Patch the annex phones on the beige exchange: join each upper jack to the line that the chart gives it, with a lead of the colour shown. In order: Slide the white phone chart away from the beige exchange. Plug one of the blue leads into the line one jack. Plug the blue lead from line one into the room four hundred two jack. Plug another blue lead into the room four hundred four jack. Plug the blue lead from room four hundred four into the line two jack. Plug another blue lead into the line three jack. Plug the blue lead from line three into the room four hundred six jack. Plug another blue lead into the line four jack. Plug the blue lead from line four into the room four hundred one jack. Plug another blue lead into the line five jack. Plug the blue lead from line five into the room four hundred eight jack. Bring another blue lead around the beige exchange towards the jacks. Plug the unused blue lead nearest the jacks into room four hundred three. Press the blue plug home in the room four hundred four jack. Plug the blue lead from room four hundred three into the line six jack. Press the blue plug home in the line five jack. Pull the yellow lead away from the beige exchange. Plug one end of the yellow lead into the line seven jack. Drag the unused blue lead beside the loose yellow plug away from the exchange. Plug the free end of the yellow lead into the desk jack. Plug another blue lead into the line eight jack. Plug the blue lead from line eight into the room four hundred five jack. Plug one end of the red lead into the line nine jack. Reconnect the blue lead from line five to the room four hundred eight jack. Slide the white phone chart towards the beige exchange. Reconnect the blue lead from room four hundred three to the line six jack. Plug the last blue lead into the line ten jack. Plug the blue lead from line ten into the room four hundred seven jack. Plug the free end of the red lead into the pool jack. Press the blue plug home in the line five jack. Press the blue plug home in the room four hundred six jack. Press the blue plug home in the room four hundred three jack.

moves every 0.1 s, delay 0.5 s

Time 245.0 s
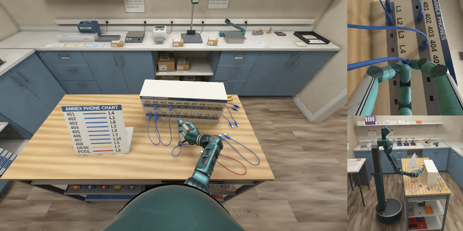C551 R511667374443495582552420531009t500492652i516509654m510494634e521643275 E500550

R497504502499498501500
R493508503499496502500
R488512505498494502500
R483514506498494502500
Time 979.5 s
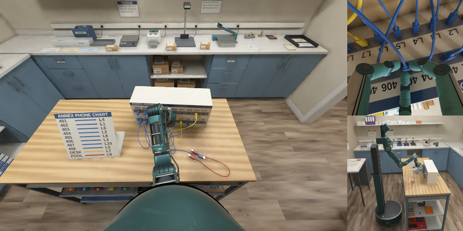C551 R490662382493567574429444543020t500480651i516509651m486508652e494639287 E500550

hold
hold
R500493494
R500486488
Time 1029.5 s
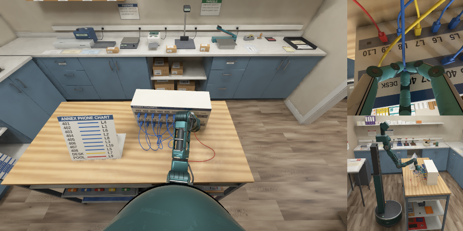C551 R524669379498568574426450544008t500489654i508505651m486508653e506643282 E500550

hold
R501500503
R501500505
R501500507
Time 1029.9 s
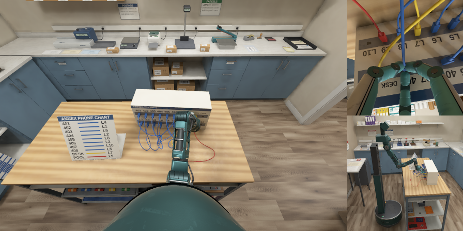C551 R524669379498568574425450544007t500490654i508505652m486508653e506643282 E500550

R500499509
R501499510
R501500511t500495504
R502500511t500492505
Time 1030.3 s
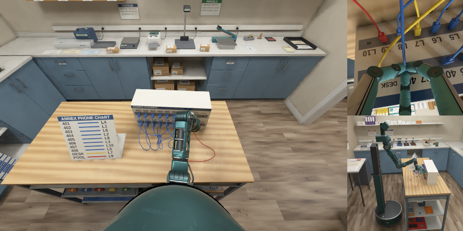C551 R524669379498568574425450544006t500492652i509505652m486508653e506643282 E500550

R502500512t500490506
R502501513t500490505
R502502514
Rt500495501
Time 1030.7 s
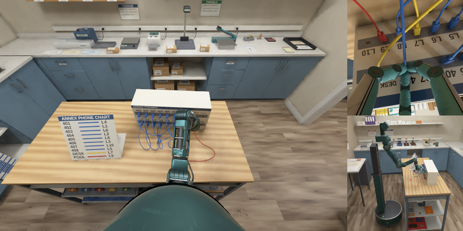C551 R524668380498568573425450544004t500495650i509505652m486508653e506642285 E500550

hold
hold
hold
R503503509
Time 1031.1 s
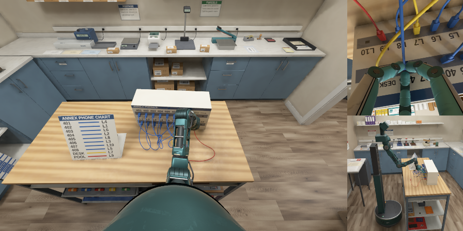C551 R524668382498568573425450544008t500489655i508505652m486508653e507641287 E500550

R503503505
R503504502
R503504500
R503504500
Rt500510496
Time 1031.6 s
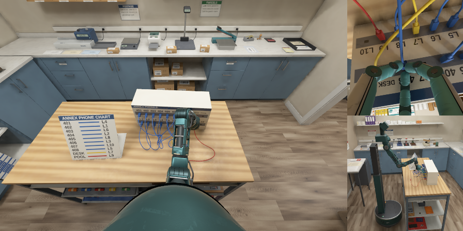C551 R524668382498568573425450544009t500487654i507504651m486508653e507641287 E500550

Rt500515493
Rt500519491
R502503501t500503495i504502499
Rt500489498i509505500
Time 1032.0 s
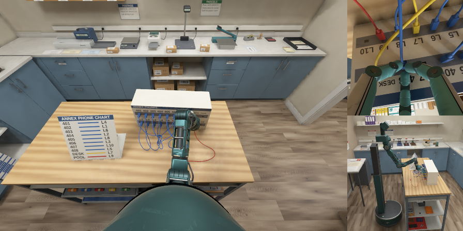C551 R524668380498567574425450544009t500486655i507504651m486508653e507642284 E500550

Rt500489498i509505499
Rt500483502i509505499
Rt500495503i509505500
Rt500501503i506503502
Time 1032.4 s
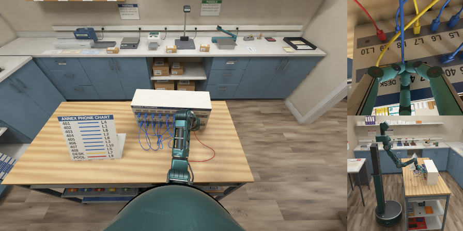C551 R524668380498567574425450544005t500493652i508505652m486508653e506642283 E500550

Rt500505501
Rt500504500
hold
hold
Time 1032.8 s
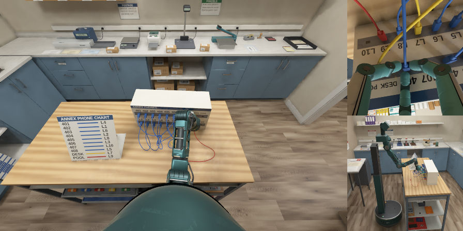C551 R524669380498568574426450544019t500481650i517510651m486508653e506642282 E500550

Rt500501500
hold
hold
R499501499500500495500
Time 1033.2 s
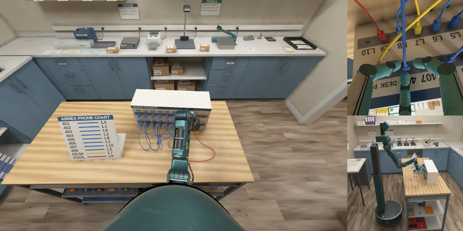C551 R524668380498568574426450544023t500483652i523513652m486508653e506642283 E500550

R499502498500500490500
R498501498500500492500
R499500499
hold
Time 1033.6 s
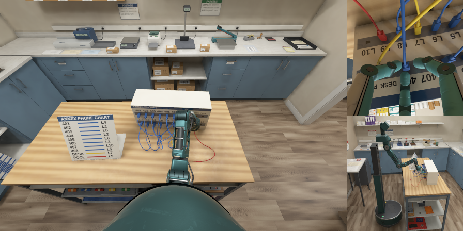C551 R524668380498568574426450544022t500484652i523513652m486508653e506642283 E500550

hold
hold
hold
Rt500508500i491495501
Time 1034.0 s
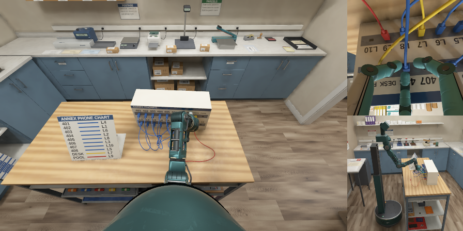C551 R524669379505567574421457544022t500484652i523513652m486508653e504643282 E500550

Ri488493499
Ri487493497
Ri485492494
Rt500503499i486492493
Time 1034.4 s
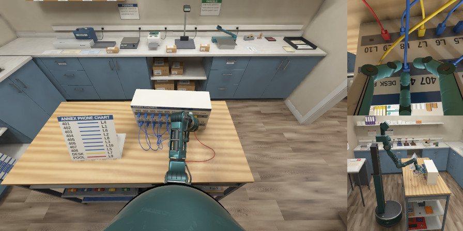C551 R524669379505567574421457544022t500484652i523513652m486508653e504643281 E500550

Rt500504499i485491492
Rt500505498i484491491
Rt500506497
Rt500508495
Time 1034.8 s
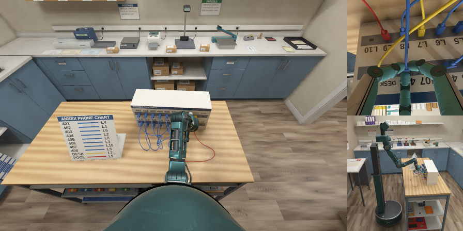C551 R524669379505567574421457544009t500491653i512507652m486508653e504643282 E500550

Rt500510494
Rt500511493
hold
hold
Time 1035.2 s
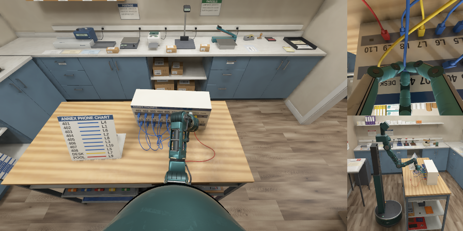C551 R524669379505567574421457544007t500490653i508505651m486508653e504643282 E500550

R501500502
R501499504
R501499505
R501499506t500503500
R502499508t500505500
R502499509t500507500
Rt500511497
R501499509t500513494
R501500508t500514491
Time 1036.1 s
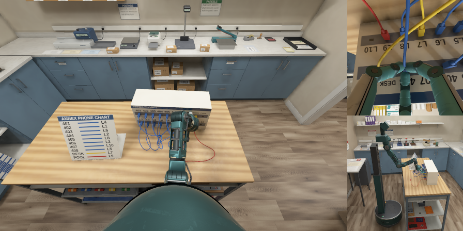C551 R524669380505568573421457544007t500490652i508505651m486508653e505643283 E500550

hold
Rt500503496
Rt500504496
Rt500506495
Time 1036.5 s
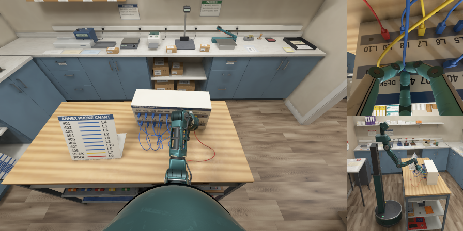C551 R524669381505568573421457544007t500489655i508505651m486508653e505642284 E500550

R502500507t500510495
R503500508t500513495
R504500509t500516495
R504500510
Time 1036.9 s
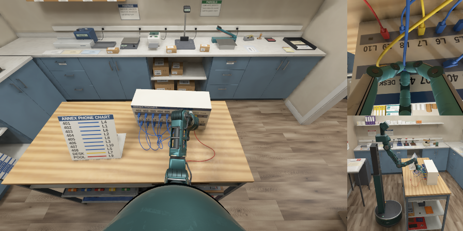C551 R524669381504568573421457544007t500489653i508505651m486508653e505642284 E500550

R503501511
hold
hold
R501501507
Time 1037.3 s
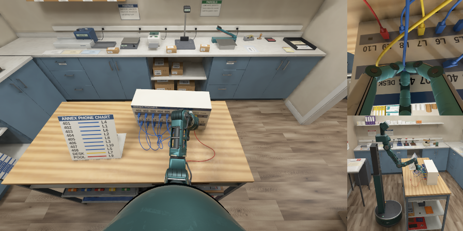C551 R524669381504568573421457544007t500489653i508505651m486508653e505642285 E500550

R501501504
R501501502
R500501500
R500501500
hold
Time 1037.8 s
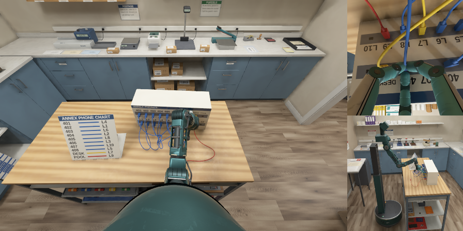C551 R525668382504568573421457544007t500492653i510506652m486508653e505642286 E500550

hold
Rt500488499i509505499
Rt500489498
Rt500489498i509505499
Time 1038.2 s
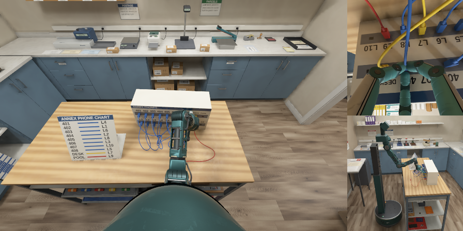C551 R525668380504568574421457544006t500493653i510506652m486508653e505642283 E500550

Rt500493500i511507501
Rt500499502i506504502
Ri503502502
Rt500502501
hold
